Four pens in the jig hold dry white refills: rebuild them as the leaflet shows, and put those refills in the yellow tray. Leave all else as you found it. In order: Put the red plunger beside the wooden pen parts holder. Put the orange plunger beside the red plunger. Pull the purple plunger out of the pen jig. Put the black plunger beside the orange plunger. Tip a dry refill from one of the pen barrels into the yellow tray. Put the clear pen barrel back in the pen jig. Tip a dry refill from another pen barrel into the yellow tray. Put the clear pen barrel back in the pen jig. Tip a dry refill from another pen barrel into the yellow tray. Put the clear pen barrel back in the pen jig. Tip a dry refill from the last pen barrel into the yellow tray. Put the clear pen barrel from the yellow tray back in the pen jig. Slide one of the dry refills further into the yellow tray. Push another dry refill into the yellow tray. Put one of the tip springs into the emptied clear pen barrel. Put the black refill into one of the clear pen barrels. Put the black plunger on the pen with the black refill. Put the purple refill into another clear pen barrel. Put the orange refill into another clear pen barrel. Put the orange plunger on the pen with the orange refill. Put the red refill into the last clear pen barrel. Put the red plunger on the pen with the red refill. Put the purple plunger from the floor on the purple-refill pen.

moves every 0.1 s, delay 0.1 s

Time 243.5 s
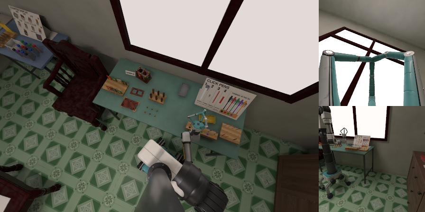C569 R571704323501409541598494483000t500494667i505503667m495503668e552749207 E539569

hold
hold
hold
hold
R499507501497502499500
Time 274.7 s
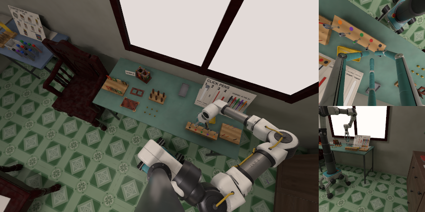C569 R583774319500600501407500538020t500484700i514508700m486508700e631650263 E539569

R566498477
R566499477
R566499477
R565499478
R565499478
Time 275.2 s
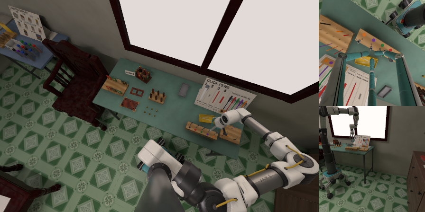C569 R611774310500600500407499538020t500484700i514508700m486508700e639651241 E539569

R565499478
R566499477
R565499477
R565500477
R564506478
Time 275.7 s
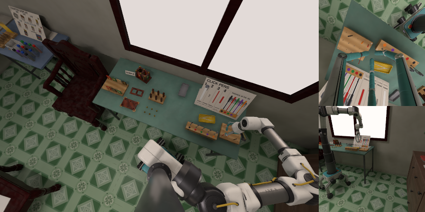C569 R639774300500600500407499538020t500484700i514508700m486508700e642653225 E539569

R560515479
R549531483
R535542488e497526508
R519542493
R508534497
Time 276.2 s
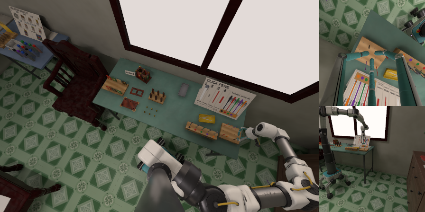C569 R663783293499600500407499538020t500484700i514508700m486508700e642661221 E539569

R501520499
R498510500
hold
hold
hold
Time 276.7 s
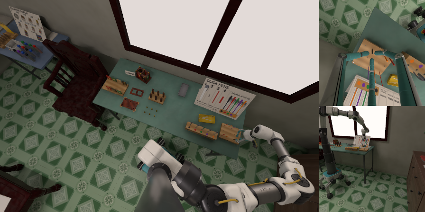C569 R665793292500600500407500538020t500484700i514508700m486508700e641667224 E539569

R497506500t500503500i497499500m502498500
R496513500t500504499i494497498m505497498
R496517500t500502500i498499500m502499500
R497514500
R498508500
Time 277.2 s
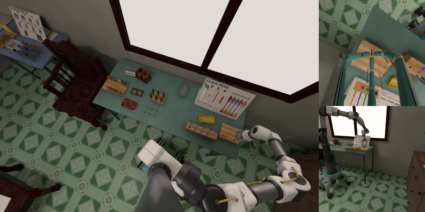C569 R664798292500600500407500538013t500487699i511506699m489506699e640669225 E539569

hold
hold
Rt500503500i497498500m503498500
Rt500505500i495497500m505497500
Rt500505500i495497500m505497500
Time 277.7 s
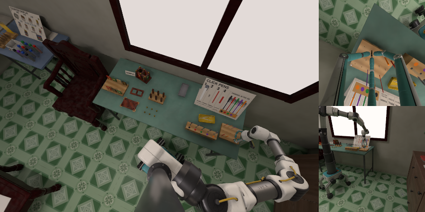C569 R664800292500600500407500538011t500488700i510506700m490506700e640670226 E539569

Rt500505500i495497500m505497500
Rt500505500i495497500m505497500
Rt500504498i494497497m505497497
Rt500507496i489494494m510494494
Rt500509496i487492493m513492493
Rm512493495
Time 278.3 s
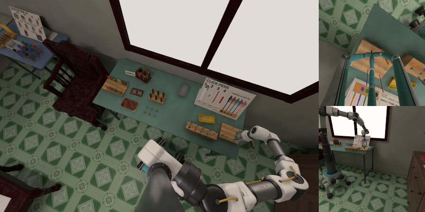C569 R664800292500600500407500538002t500492699i506504700m494504699e640670226 E539569

hold
hold
R498487500
R498474500
R498456500
R496444500
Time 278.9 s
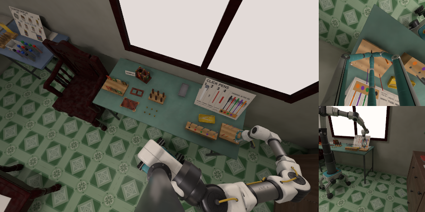C569 R664796292500600500407500538001t500492699i506504699m494503699e640668224 E539569

R490435502
R482433505
R469439509e502467489
R457448513
R445463518
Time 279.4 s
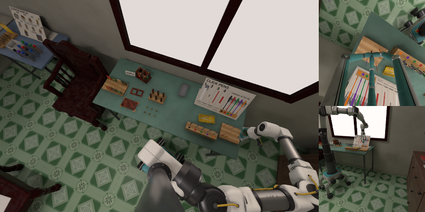C569 R660771293501600501407500538001t500492699i505503699m494503699e642654217 E539569

R438476521
R434488522
R432494522
R431497522i489492495e497496531
R431498522e495495537
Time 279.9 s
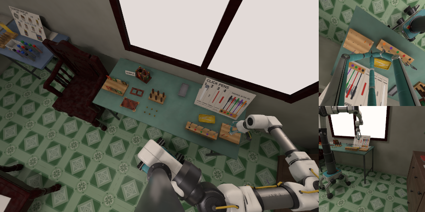C569 R635761302501600500407500538001t500492699i505503699m494503699e642647223 E539569

R431499522
R431499522
R430499521500500501500
R431499521
R431499521e482501550
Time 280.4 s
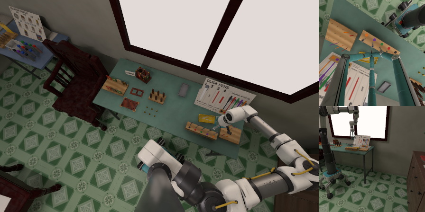C569 R606761311500600500407500538001t500492699i506503699m494503699e639646241 E539569

R431500522
R433501522
R438503520
R451506515
R466508510
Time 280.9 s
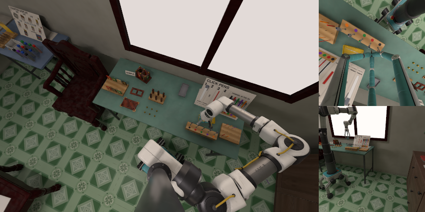C569 R579762320500600500407500538001t500492699i506503699m495504699e630646262 E539569

R481507505
R492505501
Rm510492496
hold
hold
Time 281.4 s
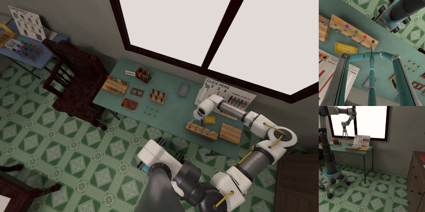C569 R570764322500600500407500538001t500492699i506503699m495504699e627649269 E539569

hold
R498504502
R498509504
R498513504
R498513502
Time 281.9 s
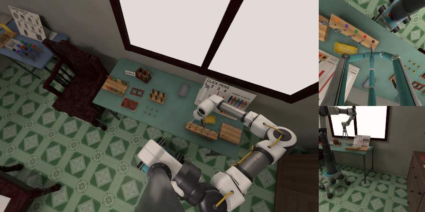C569 R570766323500600500407500538001t500492699i505503699m494503699e627650269 E539569

R498510500
R498506500
hold
Ri490492495m511492495
hold
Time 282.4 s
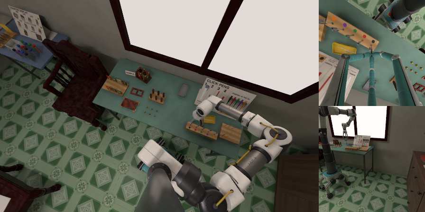C569 R570770324500600500407500538001t500492699i505503699m494503699e626653270 E539569

hold
R499501499
R499503499
R499505499
R499506499
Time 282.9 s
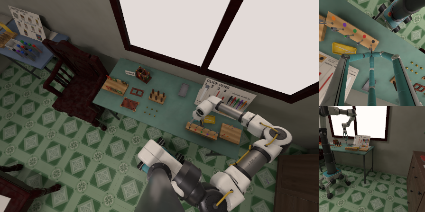C569 R570771323500600500407500538001t500492699i506503699m494503699e626653270 E539569

hold
hold
hold
hold
hold
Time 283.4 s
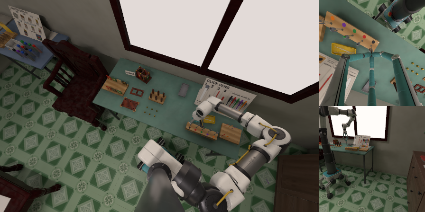C569 R570772323500600500407500538001t500492699i506503699m494503699e626654270 E539569

hold
R499500500
Re499499501
hold
hold
hold
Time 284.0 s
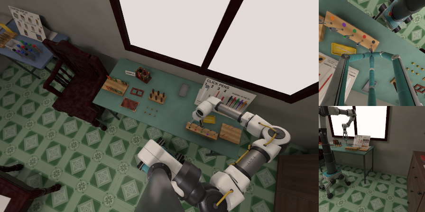C569 R570773323500600500407500538001t500492699i506503699m494503699e625654271 E539569

R499504500
R499510500
R500515500
R500517500
R500518500
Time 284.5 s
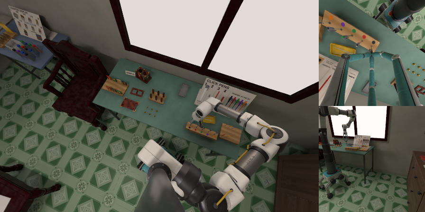C569 R571776323500600500407500538001t500492699i506503699m494503699e625656271 E539569

R499518499
R500515500
R499511499
hold
hold
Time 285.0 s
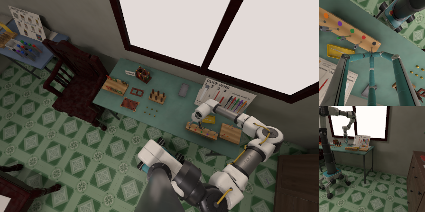C569 R571783323500600500407500538001t500492699i506503699m494503699e624661272 E539569

R499498500
R499494500
R499490500
R499486500
R499487499
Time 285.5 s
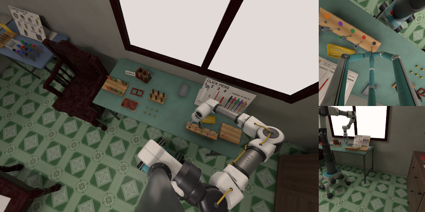C569 R571781323500600500407500538001t500492699i506503699m494503699e624660272 E539569

R498490499
Rt500510496i491492496m510492495
hold
hold
hold
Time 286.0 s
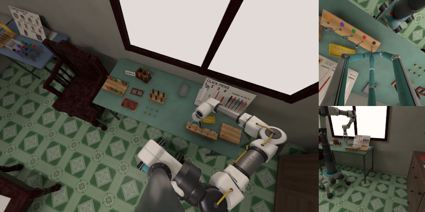C569 R571778323500600500407500538001t500492699i506503699m494503699e625658271 E539569

R499500500500493499500
R498502501500485499500e498499503
R498504500500479500500
R498504500500478500500
R499504499500478500500
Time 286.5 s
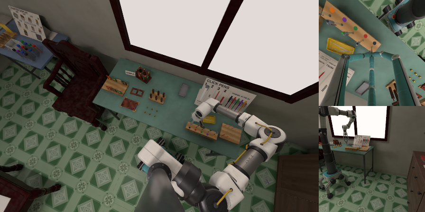C569 R571779323500600500402500522001t500492699i506503699m494503699e625658272 E539569

R499503499500478500500
R499503499500477500500
R499503500500477499500
R499504499500477499500
R498504499500478500500
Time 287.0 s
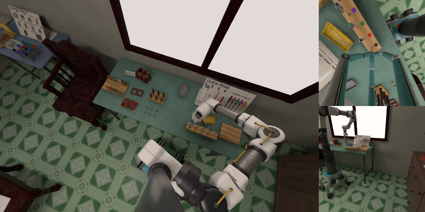C569 R571781323500600500401500489001t500492699i506503699m494503699e624659272 E539569

R498503499500478500500e499501501
R498503500500479500500t500507498i492494497m507494497
R498502500500485500500t500502499i497498499m503498499
R498501500500492500500t500499500i501500500m499500500
Rt500499500i501501500m499501500
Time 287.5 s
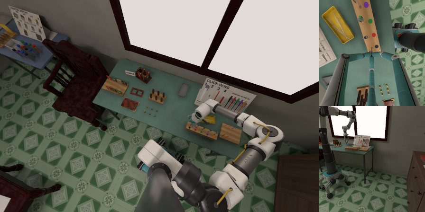C569 R571783323500600500408500461002t500491699i506503700m494503699e624659273 E539569

Rt500499500i502501500m498501500
Rt500498500i502501500m498501500
Rt500494500i506503500m494503500
Ri506504500m494504500
hold
hold
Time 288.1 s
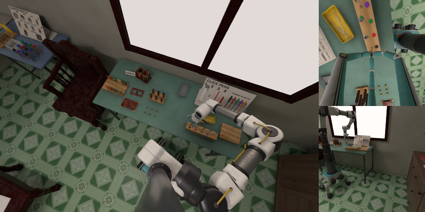C569 R571783323500600500408500460016t500485699i513506700m488507700e624659273 E539569

hold
hold
R501488500
R506479499500502500500
R522474498500506500500
R539478497500510500500
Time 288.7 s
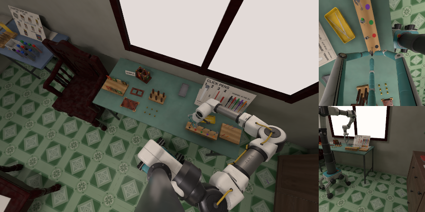C569 R572779323500600500408500461020t500484699i514508700m486508700e625657272 E539569

R554486496500513500500e521488467
R561492496500514500500e521494464
R564496495500515499500e519496465
R564498495500515499500
R564498495500516500500
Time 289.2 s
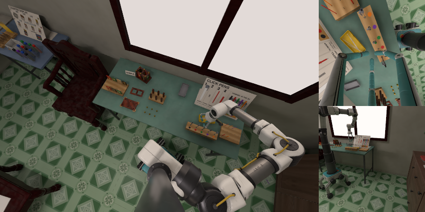C569 R596774321500600500402500479020t500484699i514508700m486508700e633652259 E539569

R564499496500516500500
R563499495500516500500
R563499495500516499500
R564499495500515499500
R564499496500515499500e505507483
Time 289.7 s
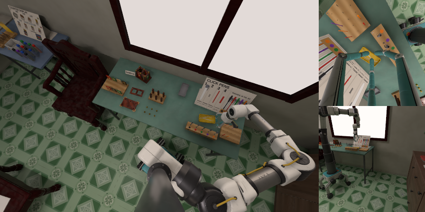C569 R623773319500600500400500503020t500484699i514508700m486508700e638653246 E539569

R564499496500515500500e503507488
R563499496500516500500
R563500495500516499500
R562505494500515499500
R556513496501513499500
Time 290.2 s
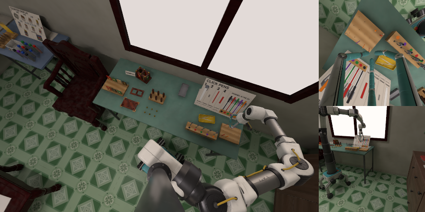C569 R651775318499600499403500525020t500484699i514508700m486508700e639658241 E539569

R546522497501511499500
R529526498500508499500
R514524499
R504516500
hold
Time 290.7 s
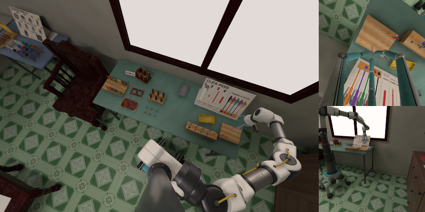C569 R666785317499600499407500538020t500484699i514508700m486508700e637667244 E539569

R498502499
hold
R498499499
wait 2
R498498500
hold
R497498500
hold
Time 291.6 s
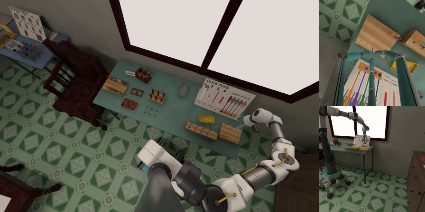C569 R667786317500600500407500538020t500484699i514508700m486508700e636669245 E539569

hold
hold
R497506497t500502500i497499500m503499500
R497513496t500504500i496498500m504498500
R496517496t500501500i497498499m503498499
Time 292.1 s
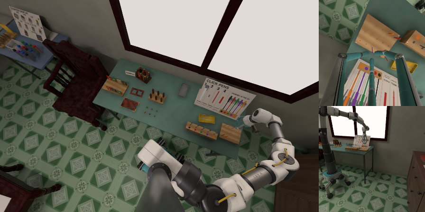C569 R666787316500600500407500538017t500485699i513507700m487508700e636669245 E539569

R497515498t500503499i496497498m504497498
R498509499t500501500i498499500m501499500
Rt500503499i497498499m503498499
Rm502499500
Rt500500501i500500501m500500501
